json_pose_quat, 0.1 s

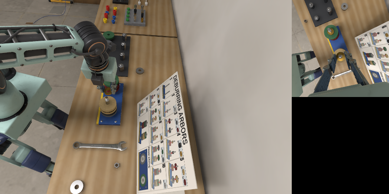R 405 145 208, -2 20 -98, 99 12 1, 32. Base. Camera 600 -221 758, -6 56 -83, 97 23 9
{"arm": {"position": [0.405, 0.145, 0.208], "rotation": [0.072, -0.659, -0.745, -0.069], "gripper": 0.032}, "base": [0.000, 0.000, 0.000]}

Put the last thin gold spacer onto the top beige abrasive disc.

{"arm": {"position": [0.401, 0.132, 0.196], "rotation": [0.073, -0.659, -0.745, -0.068], "gripper": 0.022}}
